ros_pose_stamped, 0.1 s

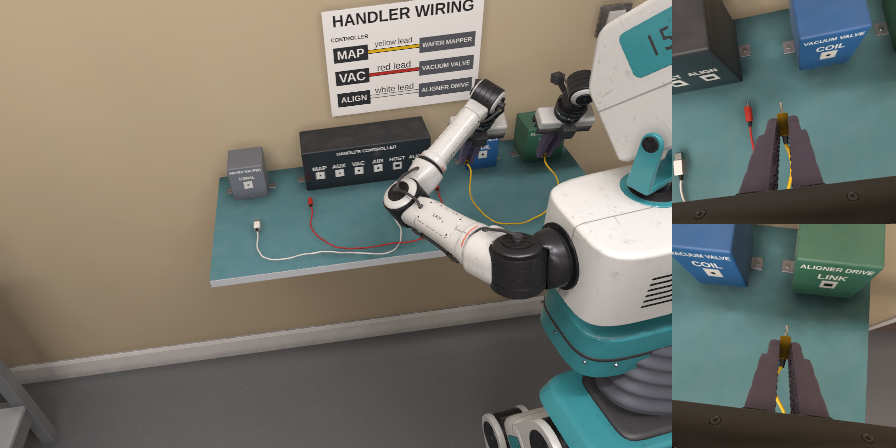R 551 -108 966, 41 -2 -91, -16 -99 -5, 12. L 588 92 969, 42 -5 -91, -16 -99 -2, 11. Base. Camera -553 634 1823, 75 -12 -65, -23 -97 -9
right_pose: {position: {x: 0.5515, y: -0.1081, z: 0.9660}, orientation: {x: -0.974, y: 0.084, z: -0.212, w: 0.007}}
right_gripper: {position: 0.0117}
left_pose: {position: {x: 0.5881, y: 0.0921, z: 0.9692}, orientation: {x: 0.973, y: -0.080, z: 0.215, w: 0.007}}
left_gripper: {position: 0.0114}
base: {forward: 0.0000, left: 0.0000, turn_left: 0.000}

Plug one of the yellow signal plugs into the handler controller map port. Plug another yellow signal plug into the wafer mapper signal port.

right_pose: {position: {x: 0.5276, y: -0.0912, z: 1.0021}, orientation: {x: -0.976, y: 0.073, z: -0.205, w: 0.021}}
right_gripper: {position: 0.0002}
left_pose: {position: {x: 0.5574, y: 0.1111, z: 1.0039}, orientation: {x: 0.976, y: -0.068, z: 0.206, w: 0.002}}
left_gripper: {position: 0.0005}
